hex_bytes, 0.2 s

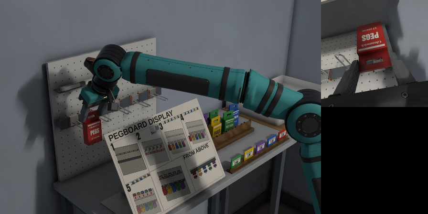R -214 559 1231, -35 87 36, -72 0 -69, 54. Camera 1672, 0 40 92, 100 0 0

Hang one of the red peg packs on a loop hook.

87D7F88F67FA7E9803956
